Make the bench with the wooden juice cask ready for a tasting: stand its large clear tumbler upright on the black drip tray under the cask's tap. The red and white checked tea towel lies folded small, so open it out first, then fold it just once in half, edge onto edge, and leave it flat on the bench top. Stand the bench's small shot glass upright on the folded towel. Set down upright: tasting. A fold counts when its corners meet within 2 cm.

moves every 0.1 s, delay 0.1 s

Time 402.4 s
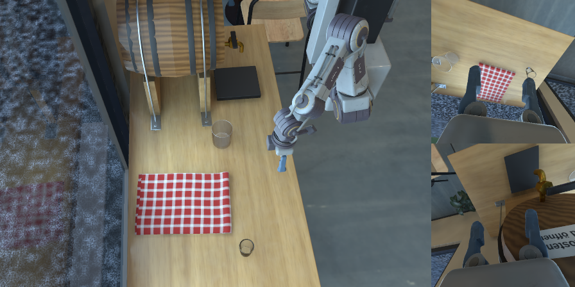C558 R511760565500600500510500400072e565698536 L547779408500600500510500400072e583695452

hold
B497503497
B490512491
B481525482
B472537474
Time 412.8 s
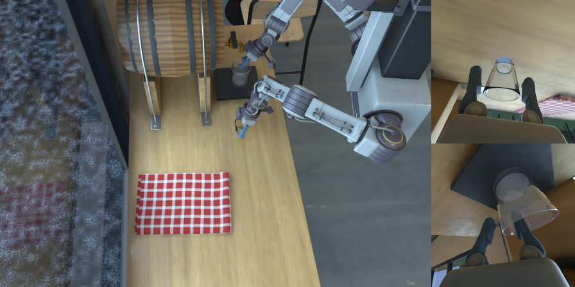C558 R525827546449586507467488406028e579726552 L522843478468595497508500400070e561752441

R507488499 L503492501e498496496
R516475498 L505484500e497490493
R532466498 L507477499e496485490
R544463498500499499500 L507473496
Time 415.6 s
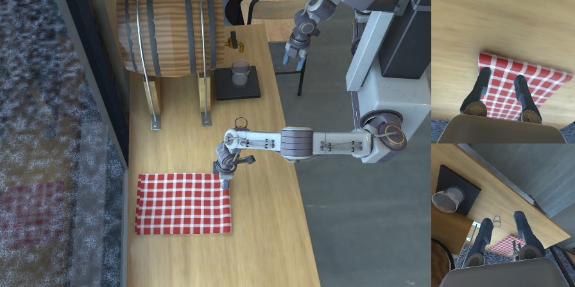C558 R567786506494599492585501448037e611698543 L508836417499600500502500400041e554745401

hold
hold
hold
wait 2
L500506500500500500497
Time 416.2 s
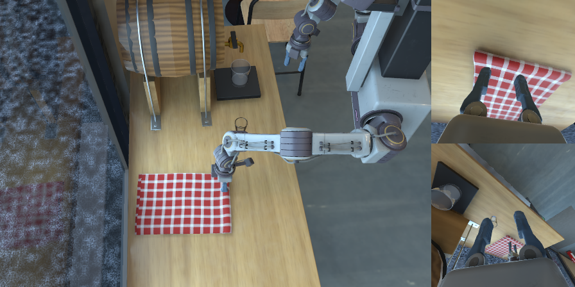C558 R568786505496600492587500451037e610698544 L507837416500600500502500400041e554746401

L500517499
L501527499
L501532499
L501528499
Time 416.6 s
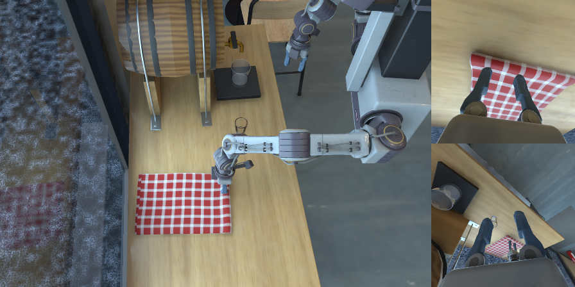C558 R568786505496600492587500451037e610698544 L507842416500600500502500400038e553749402

L500519499
L500511499
L501507500
L501505500
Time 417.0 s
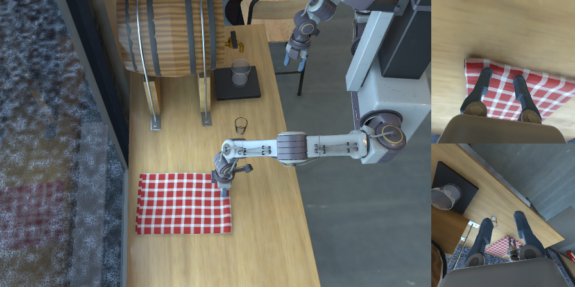C558 R568786505496600492587500451037e610698544 L507847415500600500502500400038e553754403

L501503500
hold
L501502500
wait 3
L501503500501500500490
L501503500501500500490
L501503500500500500490
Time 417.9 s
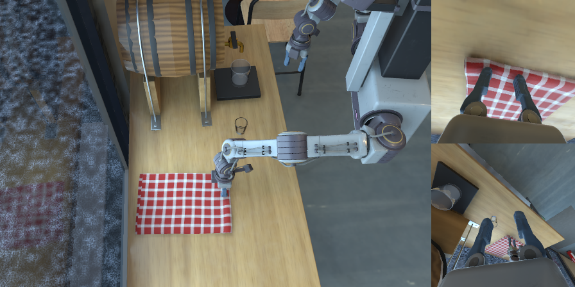C558 R568786505496600492587500451037e610698544 L507847416500600500502500400038e553754403

L501502500500500500490
L501502500500500500490
L501502500500500500490
L501502500500500500490
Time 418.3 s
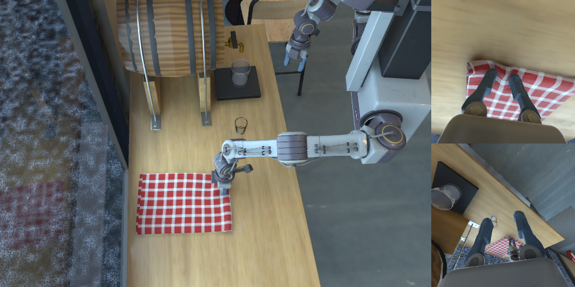C558 R568786505496600492587500451037e610698544 L507847415500600500502500400019e553754403

L501502501500500500492
L501502501500500500493
hold
hold
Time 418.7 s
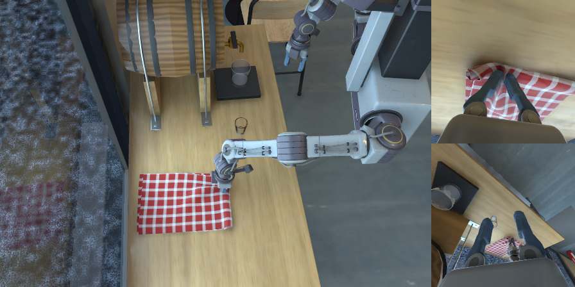C558 R568786505496600492587500451037e610698544 L507847415500600500502500400003e553754403

L500500500500500500495
hold
hold
hold
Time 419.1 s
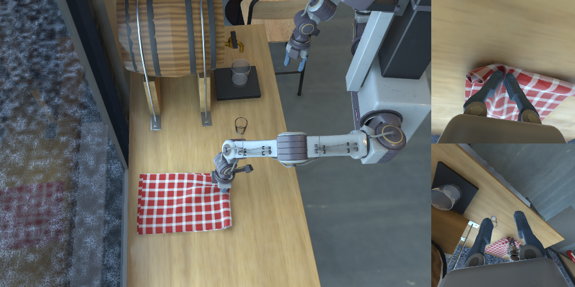C558 R568786505496600492587500451037e610698544 L507847415500600500502500400002e553754403

hold
hold
hold
L511495505501500499500
L523490509501500498500
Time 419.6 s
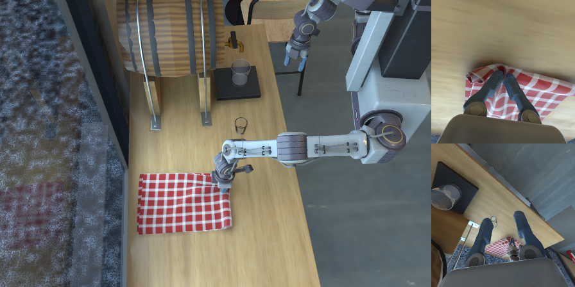C558 R568786505496600492587500451037e610698544 L507847415500600500502500400002e553754403

L538489514500500496500
L548492518500500494500
L555496520500500492500
L558499521500500492500
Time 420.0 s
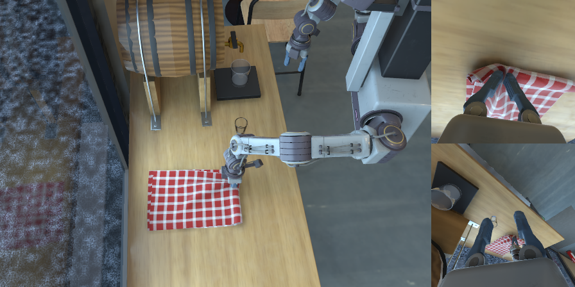C558 R568786505496600492587500451037e610698544 L518845420503600500502500400002e554748399

L559500521501500491500
L560500521501500491500
L560499521501500491500
L560499521500500491500
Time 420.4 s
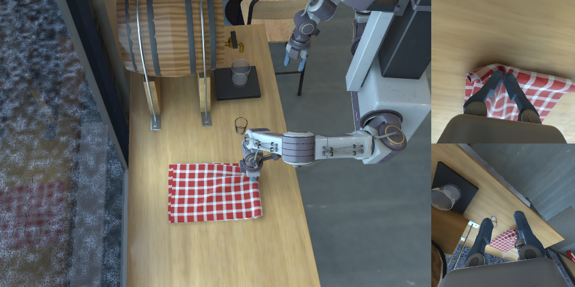C558 R568786505496600492587500451037e610698544 L536845426512599501502500400002e555745397

L560499522500500491500
L560500522500500491500e498505501
L558500521501500492500e498507502
L554501519501500493500
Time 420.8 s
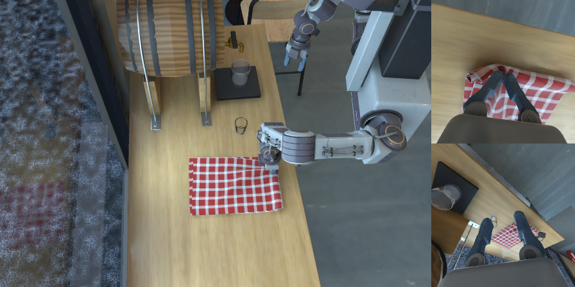C558 R568786505496600492587500451037e610698544 L555844433520598501502500400002e555744397

L547503516
L538504513500499496534
L524503509
L513502505
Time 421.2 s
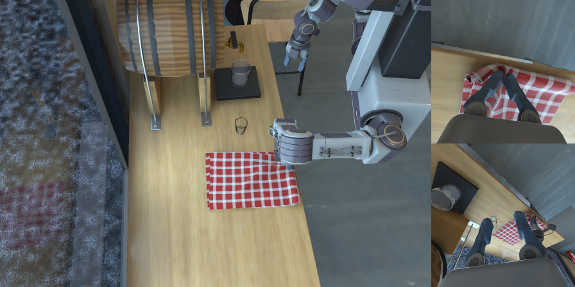C558 R568786505496600492587500451037e610698544 L569845438525597501503501400003e554746399

hold
hold
hold
hold
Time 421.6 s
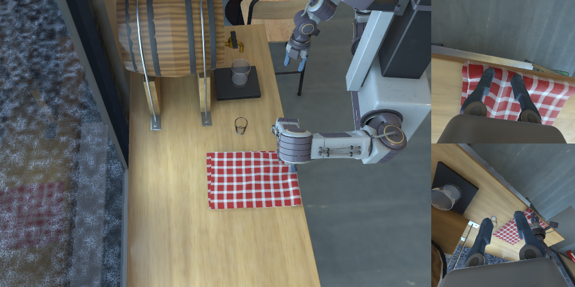C558 R568786505496600492587500451037e610698544 L571845439526596501503501400034e554747400

hold
L500498500
L500487500
L499474501
L493462506499496501500
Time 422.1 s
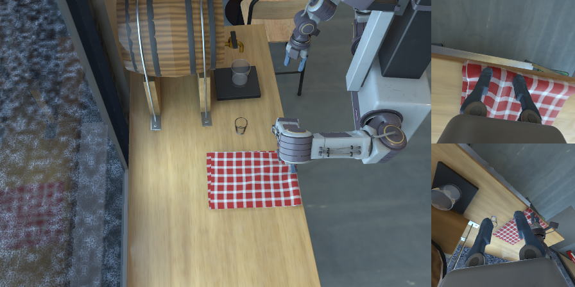C558 R568786505496600492587500451037e610698544 L571845439526596501503501400036e554747400

L486456512499490502500
L478463519497479503500
L471474525496469505500
L465486530494461506500
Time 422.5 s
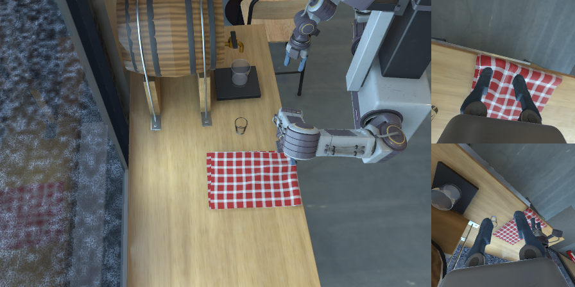C558 R568786505496600492587500451037e610698544 L568833442524597503511500401036e556738398

L461493534494457507500
L459496535494456507500
L458498536495456507500e496511527
L458499536495456507500e497513531
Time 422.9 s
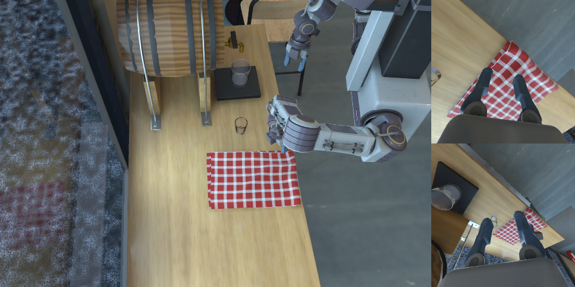C558 R568786505496600492587500451037e610698544 L556829451516599505552496415036e556737404

L458499536494455507500e498514535
L458499536494455507500
L459499535494457507500
L465499530495462507500
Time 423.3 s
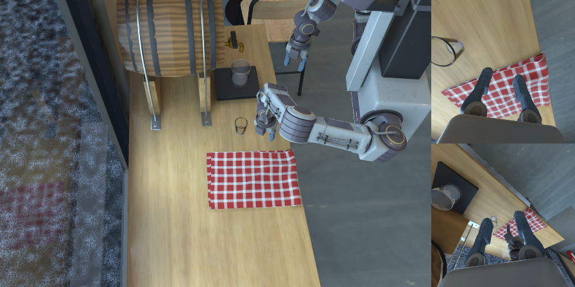C558 R568786505496600492587500451037e610698544 L543829462507600504585496448036e555741414

L472499524496470506500
L482500516498480504500
hold
hold
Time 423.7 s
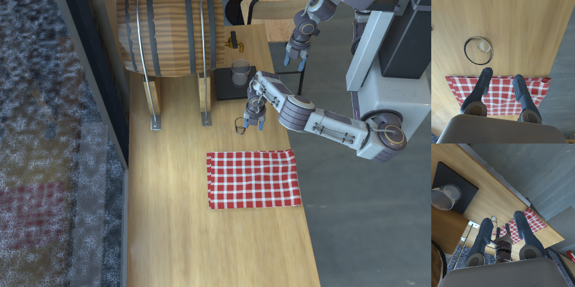C558 R568786505496600492587500451037e610698544 L533828470501600501598499481036e556744426

hold
hold
L500500500
B501500501
B509501507
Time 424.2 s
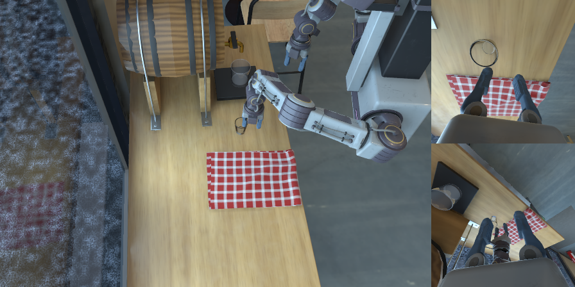C558 R568786505496600492587500451037e610698544 L532828471500600501599500485036e556745427

B523503518
B539506529
B550508538
B555509541
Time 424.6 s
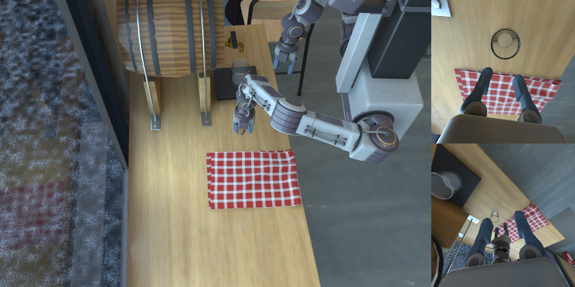C558 R555786501496600492590500456037e598698542 L521828464500600501600501491036e550745423

R500500500 B553508540
B544507533
B530505523
B513502510
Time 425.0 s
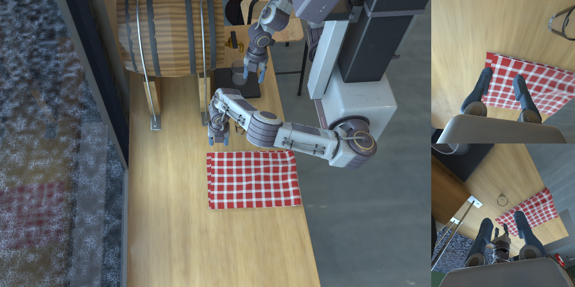C558 R530786490497600491594500466037e568698536 L500828450499600501600501502036e533745412

hold
hold
hold
hold
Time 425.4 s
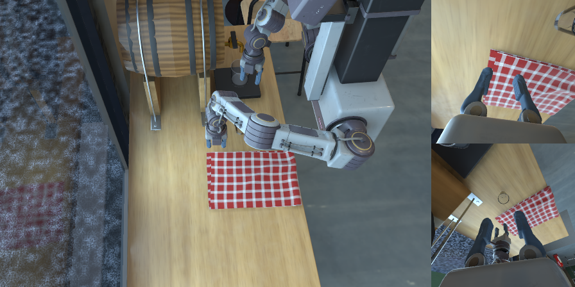C558 R529786489498600491594499467037e564698534 L500828449500600501600500502036e531745410

hold
hold
L500506500
L501518500500501500500
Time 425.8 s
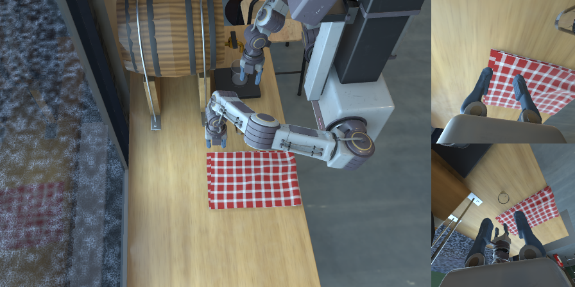C558 R529786489497600491594500467037e564698534 L500828449500600501600500502036e531745410

L501530501
L502540502500502500500
L502541502500502500500
L502537501
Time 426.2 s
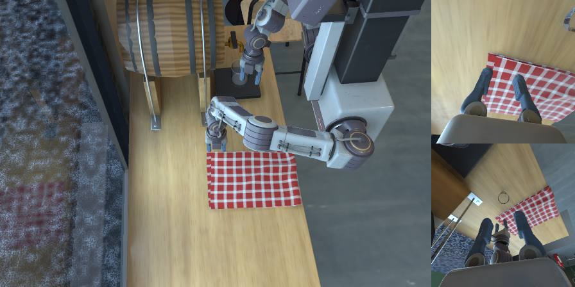C558 R529786489497600491594500467037e564698534 L500837449500600500600500501036e530750411

L502528501500502500500
L501517501
L500509500
L500504500
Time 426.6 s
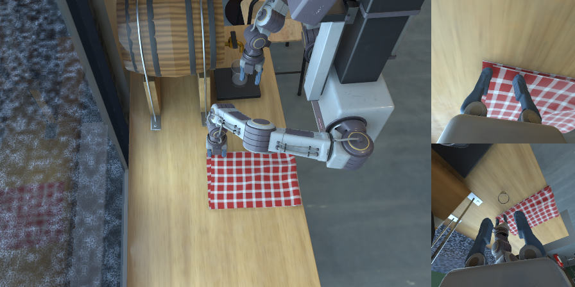C558 R529786489497600491594500467037e564698534 L500846450500600500600500499036e530756414

L499502500
L500502500
L500502500
L500502500
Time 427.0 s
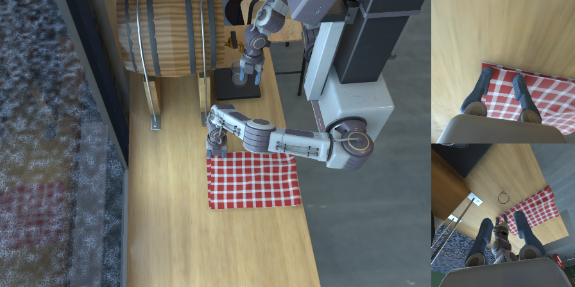C558 R529786489497600491594500467037e564698534 L500847450500600500600500499036e530757414

L500502500
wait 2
L500502500500500500490
L500502500500500500490
L500502500500500500490
L500501500500500500490
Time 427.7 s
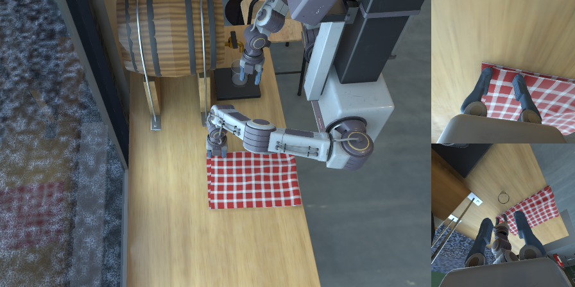C558 R529786489497600491594500467037e564698534 L500847450500600500600500499034e530757414

L500501500500500501490
L500501500500500501490
L500501500500500501490
L499501500500500500490
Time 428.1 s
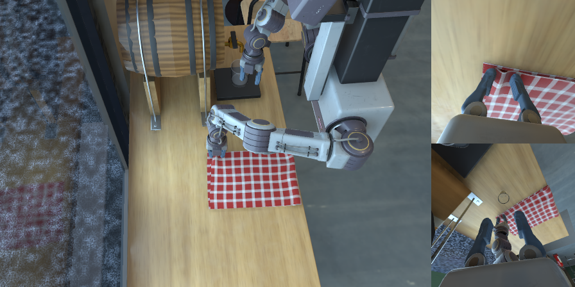C558 R529786489497600491594500467037e564698534 L501847450500600500600500499022e530757414

L499501500500500500492
L500501500500500500494
hold
L500500500500500500495
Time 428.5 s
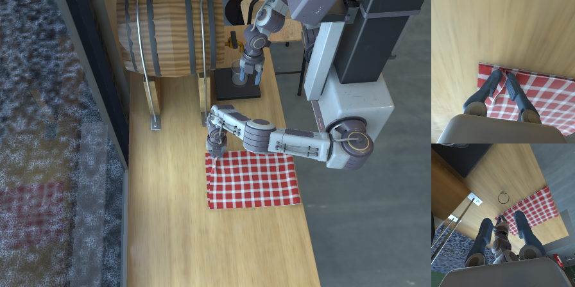C558 R529786489497600491594500467037e564698534 L500847450500600500600500499004e530758414

L500500500
hold
hold
hold
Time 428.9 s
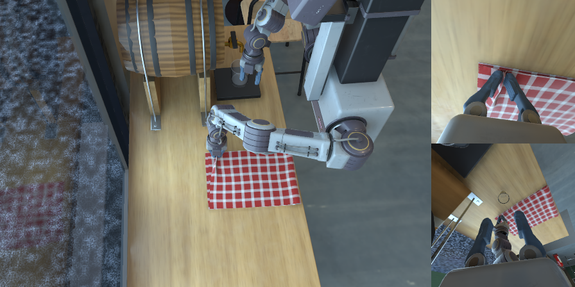C558 R529786489497600491594500467037e564698534 L500847450500600500600500499002e530758414

L501494497500503500500
L502482493500509500500
L505469484499518500500
L509459476499527500500
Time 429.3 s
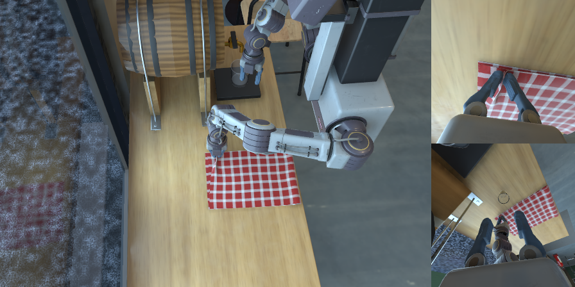C558 R529786489497600491594500467037e564698534 L501846449500600500600500496002e530756413

L512459470499535500500
L513465467500540499500
R500504495500499500500e492502497 L513474467500544499500
R498511485501497500500e478506492 L513480466500545499500
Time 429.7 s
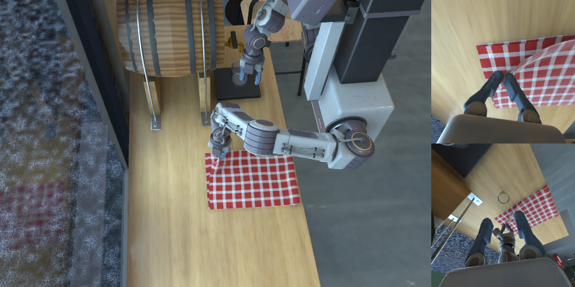C558 R529786489497600491594500467037e564698534 L503834441499600500594501465002e531743403

R496520473502495500500e461511482 L514485465499546499500
R493530461502493500500e452514466 L514487463499546500500
R489537454502492500500e450517452 L515488462499546500500
R485542451502491500500 L515488462500546499500
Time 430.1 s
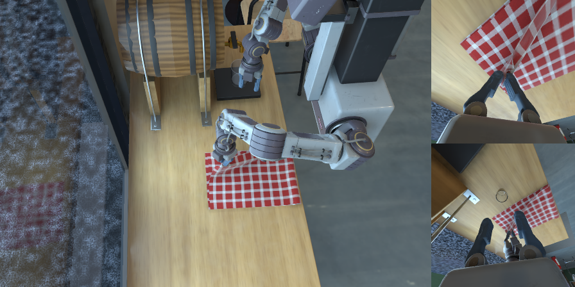C558 R528791483498600493596500471037e555700530 L508828431499600500566501425002e534734395

R480545452502491500500 L515488463500546499500
R476547455502491500500 L515489463500546499500
R471548459502491500500 L515489463500546500500
R467549464502491500500 L515489463500546500500
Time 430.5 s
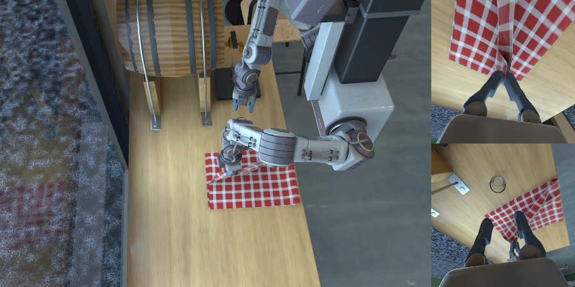C558 R522804468499600496598500480037e541707512 L512825419499600500523500403002e538727386

R463549468502491500500 L514488463500546500500e520483475
R460549472501492500500 L514489464500546499500e521485476
R457548475501492501500 L513490466499542499500e520487479
R455547478501492501500 L512492472499536500500
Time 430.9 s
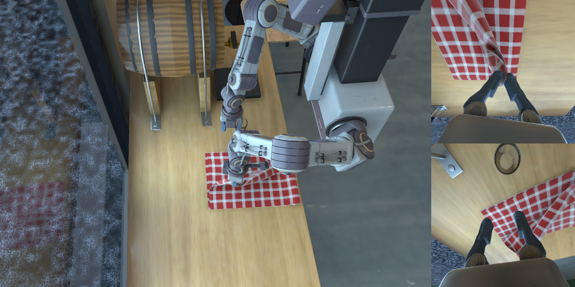C558 R512819458501600498599499489037e532720496 L517821408499600501474500403002e545721378

R457543481502492501500 L509494480500526500500
R462536486502493501500 L505496488500516500500
R472526490
hold
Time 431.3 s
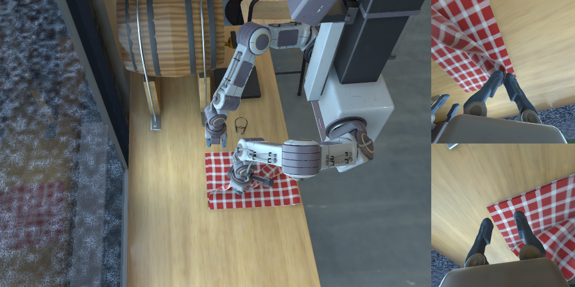C558 R499833451501600500600499496037e528736486 L520819400499600501444500417002e550718374

hold
hold
hold
hold
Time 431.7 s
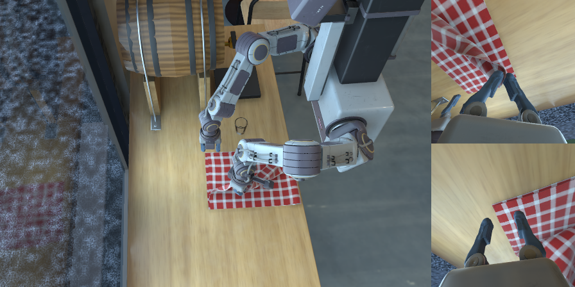C558 R495836450501600501600499499037e528741484 L520819400500600500442500418002e550718374

hold
hold
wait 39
R500503499
R502512498500498500500
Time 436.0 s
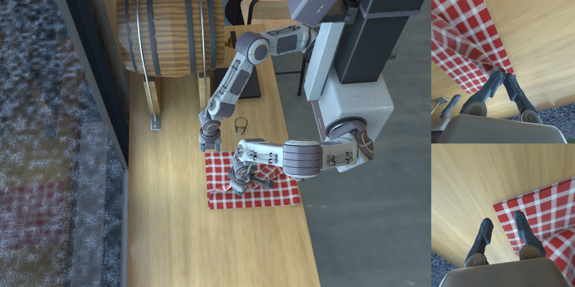C558 R495836450500600501600500499037e528741484 L520819400500600500442500418002e550718374

R504523496499496500500
R506530496499495501500
R506530496499495501500
R505519497
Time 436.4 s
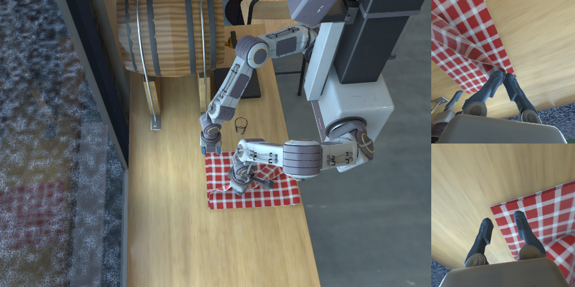C558 R495842449500600500600500502037e527745482 L520819400500600500442500418002e550718374

R503506498
R501497499
hold
R500498500
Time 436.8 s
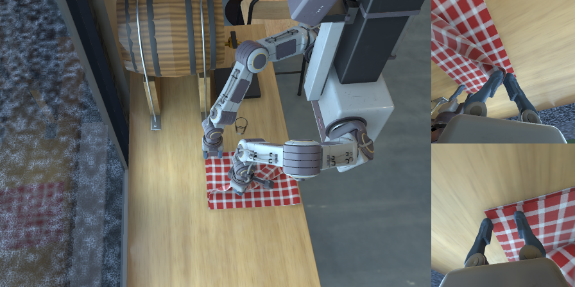C558 R497846448500600500600500505037e527748481 L520819400500600500442500418002e550718374

hold
R500501500
R500502500
hold
hold
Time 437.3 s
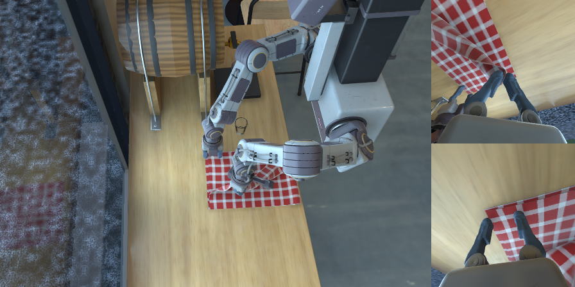C558 R497845448500600500600500505037e527747481 L520819400500600501442500418002e550718374

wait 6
R500501500
R500502500
hold
hold
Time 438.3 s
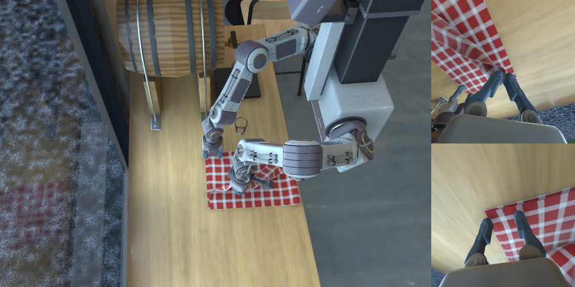C558 R497846448500600500600500505037e527748481 L520819400500600501442500418002e550718374

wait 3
R500501500
hold
R500502500
hold
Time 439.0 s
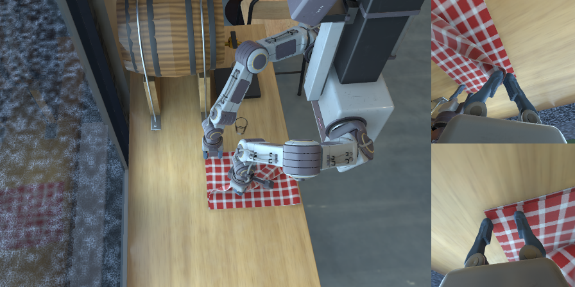C558 R497846448500600500600500505037e527748481 L520819400500600501442500418002e550718374

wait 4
R500501500
hold
R500502500
hold
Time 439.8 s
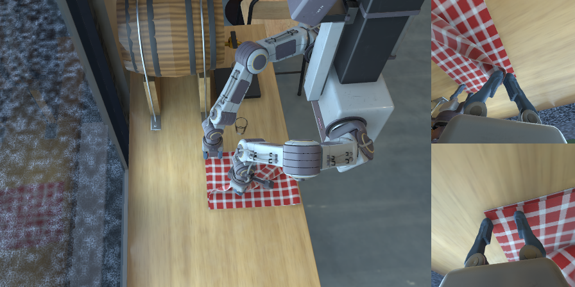C558 R497847448500600500600500505037e527749481 L520819400500600501442500418002e550718374

hold
hold
R500500500500500500463
hold
hold
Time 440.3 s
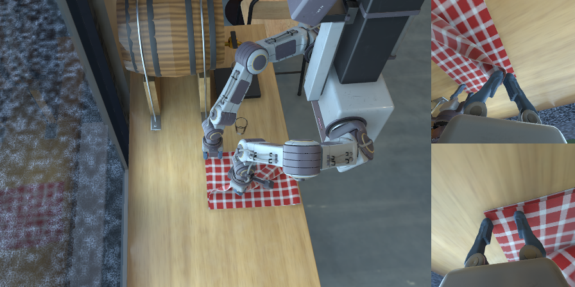C558 R497847448500600500600500505037e527749481 L520819400500600501442500418002e550718374

hold
hold
hold
hold
